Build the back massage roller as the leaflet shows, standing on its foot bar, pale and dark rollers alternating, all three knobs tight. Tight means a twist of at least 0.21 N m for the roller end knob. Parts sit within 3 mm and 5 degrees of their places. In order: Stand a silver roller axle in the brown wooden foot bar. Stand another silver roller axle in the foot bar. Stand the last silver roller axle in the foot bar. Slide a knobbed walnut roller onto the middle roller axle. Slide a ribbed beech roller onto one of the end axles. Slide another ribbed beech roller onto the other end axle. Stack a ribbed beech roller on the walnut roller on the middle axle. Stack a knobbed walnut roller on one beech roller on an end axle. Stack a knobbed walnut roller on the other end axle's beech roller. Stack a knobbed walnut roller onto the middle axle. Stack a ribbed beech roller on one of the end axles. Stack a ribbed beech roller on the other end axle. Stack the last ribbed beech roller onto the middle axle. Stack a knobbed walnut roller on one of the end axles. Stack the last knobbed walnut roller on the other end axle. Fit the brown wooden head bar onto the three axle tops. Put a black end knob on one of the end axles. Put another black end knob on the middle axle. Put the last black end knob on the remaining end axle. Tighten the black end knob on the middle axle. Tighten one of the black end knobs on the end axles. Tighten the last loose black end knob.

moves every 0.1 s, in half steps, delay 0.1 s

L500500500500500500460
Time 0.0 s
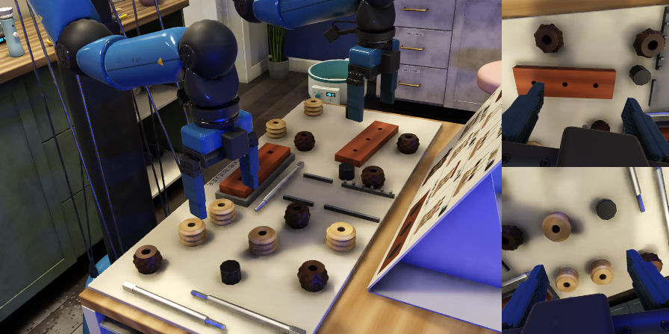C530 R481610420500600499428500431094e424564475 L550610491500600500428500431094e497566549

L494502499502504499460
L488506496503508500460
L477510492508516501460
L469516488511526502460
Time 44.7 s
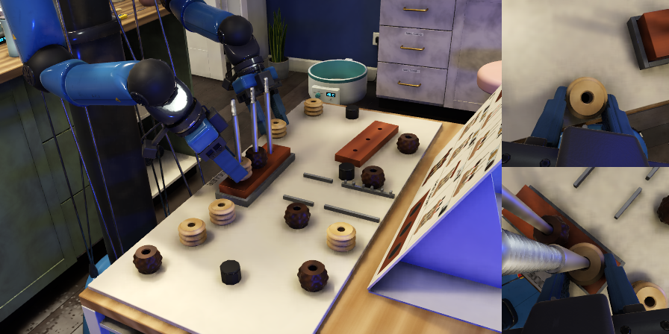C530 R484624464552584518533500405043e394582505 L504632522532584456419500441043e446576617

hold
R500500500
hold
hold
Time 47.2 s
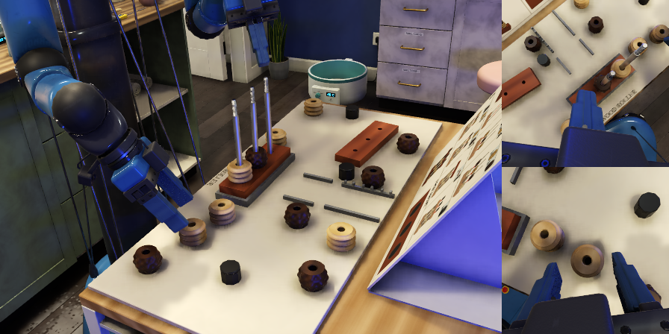C530 R464622431555584500499500400062e392581500 L499582489517584448402510484000e466582577

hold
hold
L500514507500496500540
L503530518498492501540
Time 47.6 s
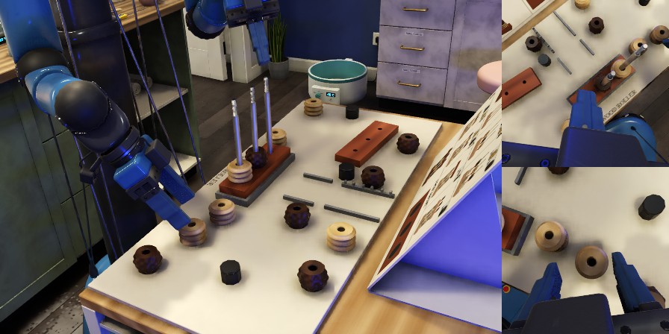C530 R464622431555584500500500400062e392581500 L499581489517584448402510484000e466582577

L504548529498488504540
L505564538498482504540
L506572540496478505540
L506576540496478505533
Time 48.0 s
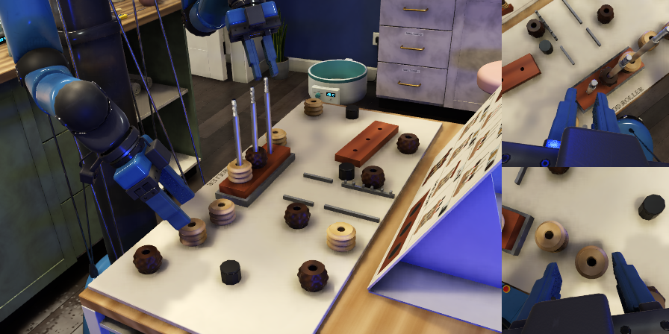C530 R464622431555584500500500400062e392581500 L500592495520584449404508474029e462583588

L509578537496480505500
L511580536497482507500
L507578537499482506500
L502570538500484503500
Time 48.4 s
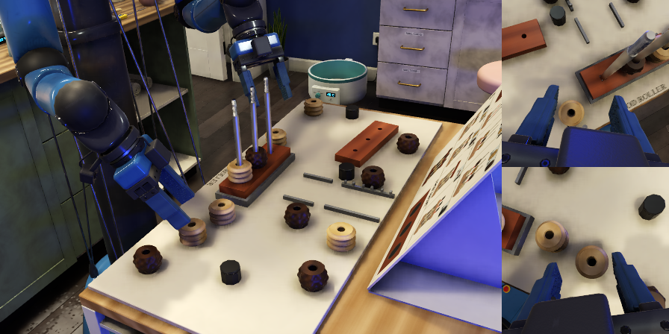C530 R464622431555584500500500400062e392581500 L502609503524584451409502459062e456581602

L502552530498490501500
L500534520498494501500
L498518511
hold
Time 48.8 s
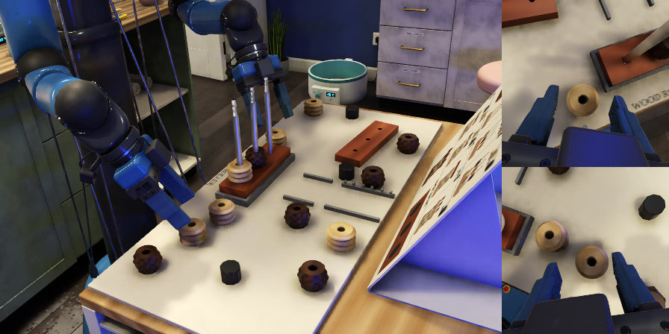C530 R464622431555584500500500400062e392581500 L503622510527584452413500452062e452580609

hold
hold
R500500497 L500512500
R501502494499502498500 L500524500
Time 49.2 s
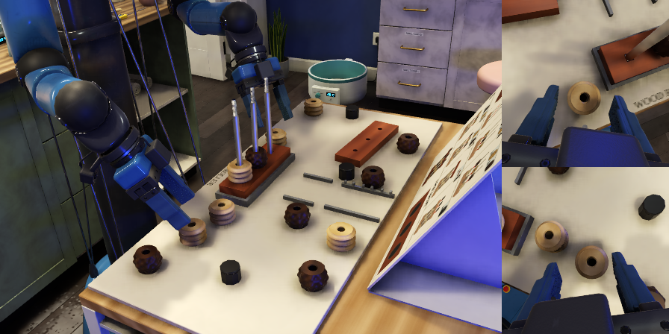C530 R464622431555584500500500400062e392581500 L503623510527584452413500451062e452579609

R500504493 L500536500
R500504493500502500500 L499540498
L499530498
L500516500
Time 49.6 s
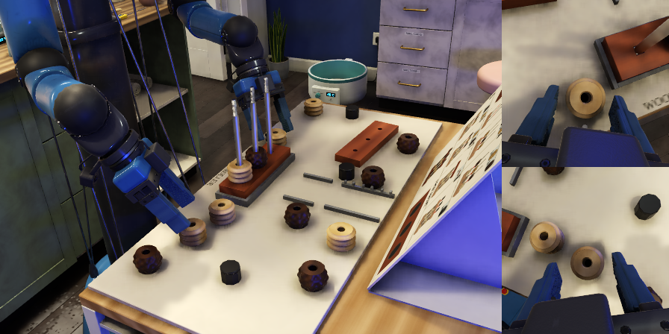C530 R464623429555583499499500400062e392581499 L503631510527584452413500451062e452579609

L498508501
L498502501
hold
R500500500 L501498502500500500460
L500500500500500500460
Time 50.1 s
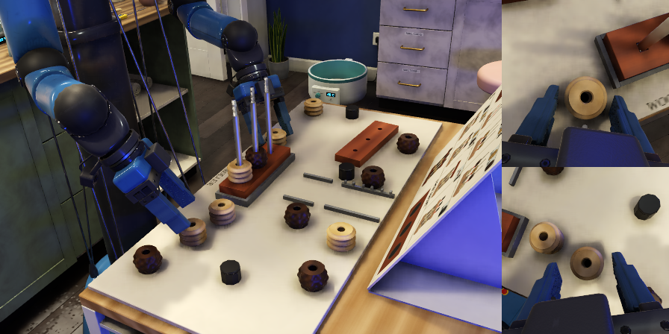C530 R464623429555583499498500400062e393581499 L503632510527584452413500451062e452579609

L500500500500500500460
L500500500500500500460
L500498500500500500460
L500498500500500500490
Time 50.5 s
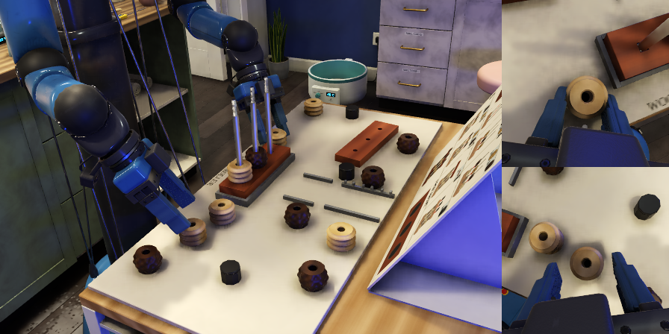C530 R464623429555583499498500400062e393581499 L503632510527584452413500451042e452579609

L500500500500500500490
L500500500500500500490
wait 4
L500498500
L500488500
L498474501
L498456501500502500500
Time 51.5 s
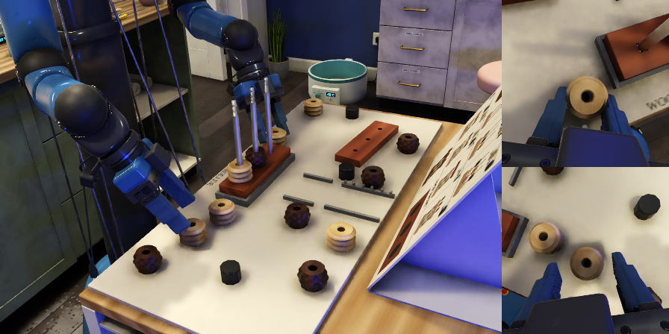C530 R464623429555583499498500400062e393581499 L503631510527584452413500451042e452579609

L499438498503504500500
L499420488503508500500
L498412477503510498500
L499404471502512496500
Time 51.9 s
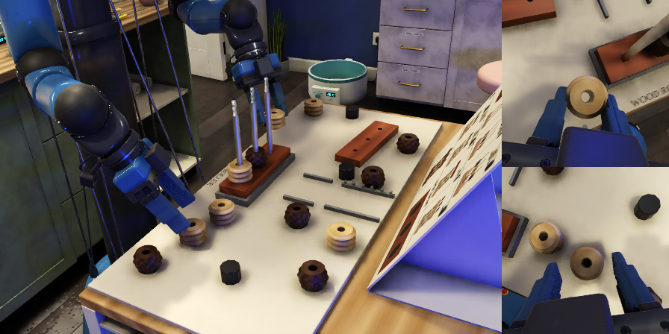C530 R464623429555583499498500400062e393581499 L502620510526584453411501454042e453580608

L499398471500514497500
L496398473499516496500
L492404471498516494500
L491418460501520494500
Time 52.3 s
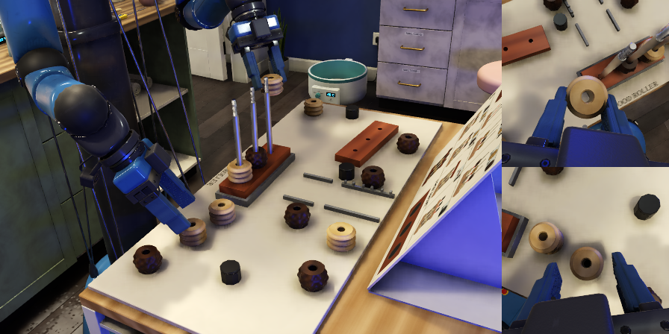C530 R464623429555583499498500400062e393581499 L502599504523584451407503462042e458582597

L490434448503524493500
L493460446504522495500
L495484452503516498500
L496500471502510499500
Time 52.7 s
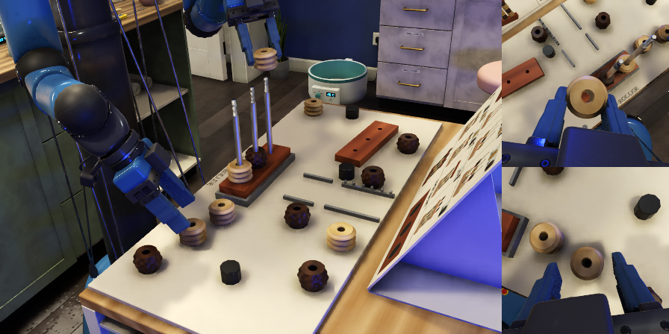C530 R464623429555583499498500400062e393581499 L500582493518584448403509480042e465582581

L499506488
hold
L498500501499500498500
hold
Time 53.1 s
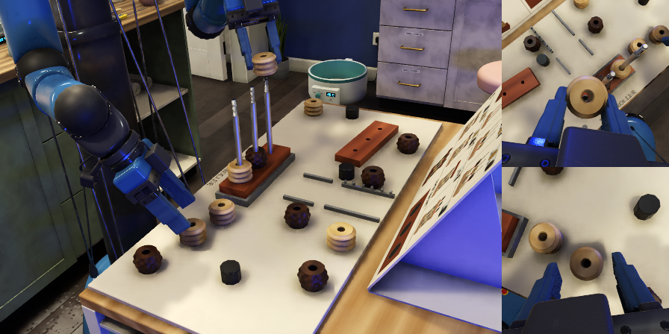C530 R464623429555583499498500400062e393581499 L499582489516584448402509484042e466582578

hold
hold
L503502500
L501506502
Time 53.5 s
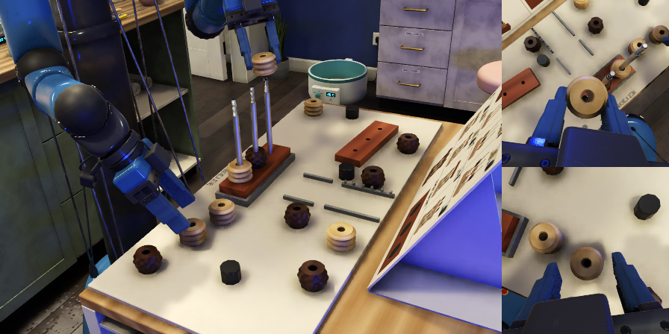C530 R464623429555583499498500400062e393581499 L499582489517584448402510484042e466582578

L500508500
L500510500
L500510500503500500500
L498510501
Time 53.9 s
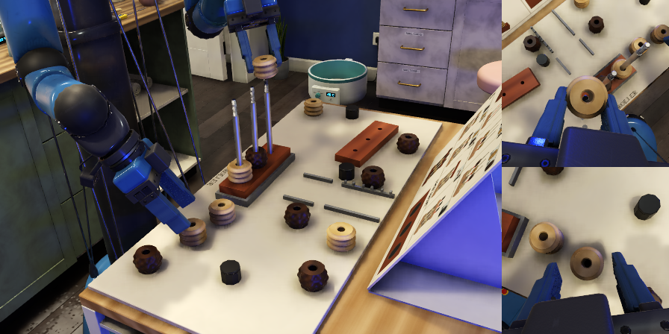C530 R464623429555583499498500400062e393581499 L499584488517584448402510484042e466582579

L498510501500500500500
L500510503
L500508503
L500508503
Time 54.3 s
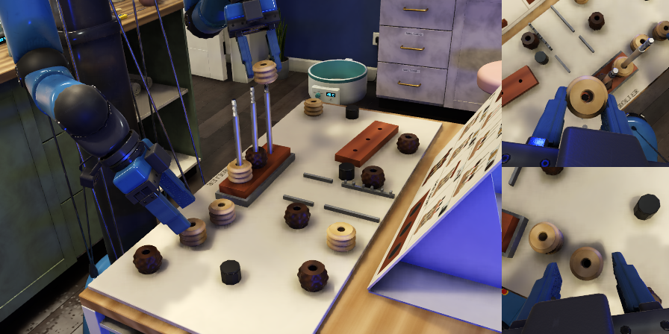C530 R464623429555583499498500400062e393581499 L499586489517584449402510484042e465582580

L500508500
L499508498
L497510500
L496510501
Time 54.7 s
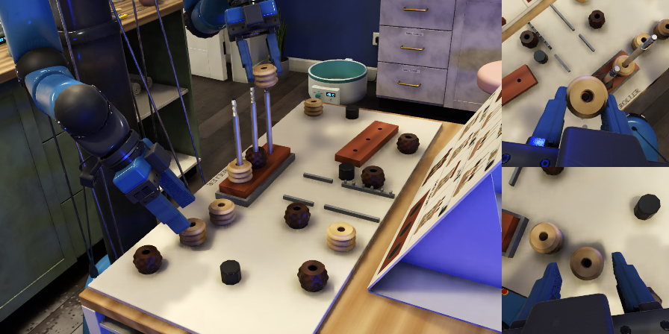C530 R464623429555583499498500400062e393581499 L499588489517584448402510484042e465582581

L496510501
L496510501
L497510500
L499510498
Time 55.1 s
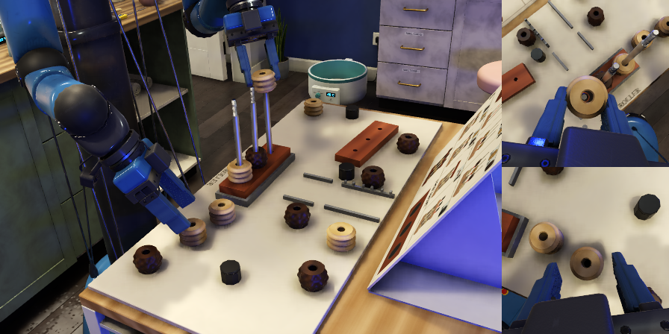C530 R464623429555583499498500400062e393581499 L498591489517584449402510484042e464583583

L500512497
L502510499
L501506502
hold
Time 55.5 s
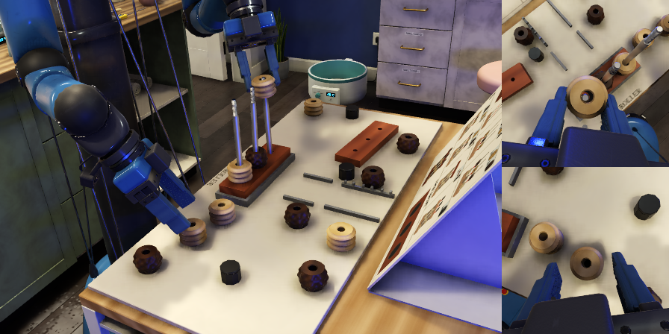C530 R464623429555583499498500400062e393581499 L498593488517584448402510484042e464583584

hold
hold
R502510499 L503502500500500503500
R503522498 L504506502497500507500
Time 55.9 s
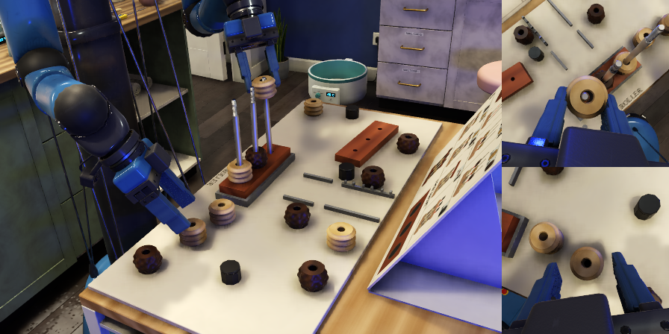C530 R464623429555583499498500400062e393581499 L498594489517584448402510484042e464583584

R503532500 L504514502497500510500
R500538503 L507524503496500512500
R498530501 L506544501497500510500
R500516500500500500460 L503566500499500506500
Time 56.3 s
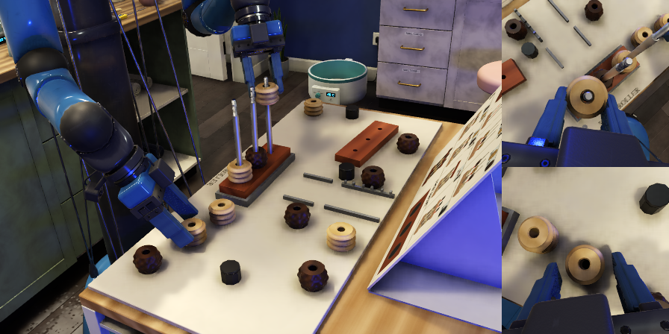C530 R465630429555583499499500400062e393581499 L500597489511584447401503484042e463583585

R500506500500500500460 L498582501
R500500500500500500460 L497588500
L497580500
R500498500500500500460 L498566501
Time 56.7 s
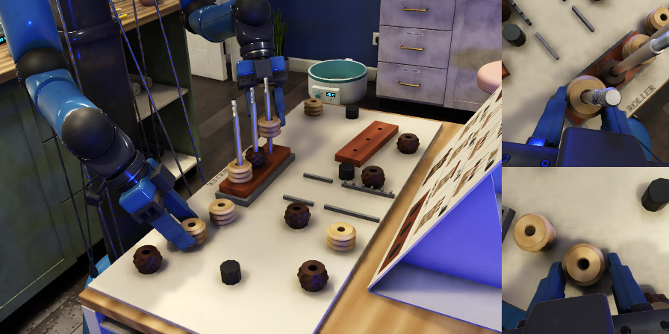C530 R465632429555583499499500400045e393581499 L500617489509584447401500484042e461583590

R500500500500500500490 L500542500
R500500500500500500490 L500522500500500500514
R498500501500500500490 L500508500500500500510
hold
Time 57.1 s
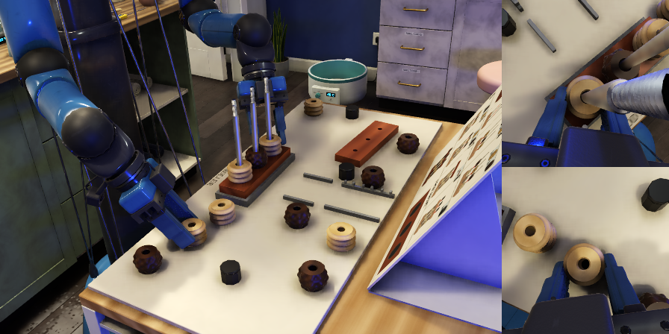C530 R465632429555583499499500400044e393581499 L500625489509584446401500484043e460583592

hold
R500498500
R500488500
R502476499
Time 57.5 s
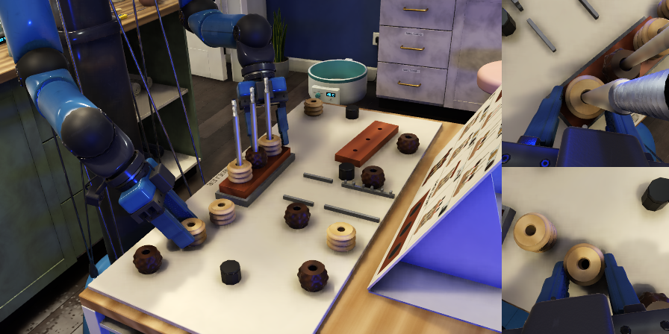C530 R464631429555583499499500400044e393581499 L500625489509584447401500484052e460583592

R505456504498502501500
R510438510497504502500 L500498503
R516424523495506503500 L498492511
R521416537495508503500 L496486522
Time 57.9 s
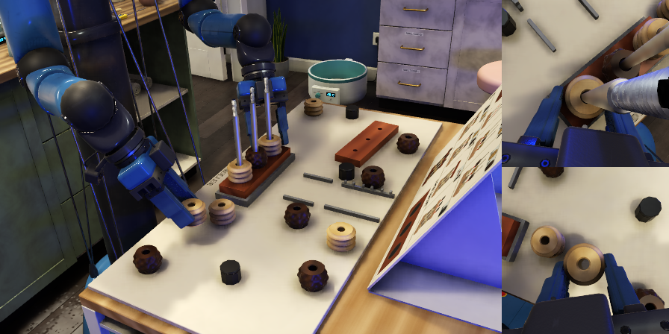C530 R466620431554584496496498400044e393581500 L500625489509584447401500484052e460583592

R524414544495512503500 L498478536500498500500
R525414549494516502500 L504470547500496500510
R523416553494518499500 L527468545500488497500
R521420554498520497500 L556472537502480496500
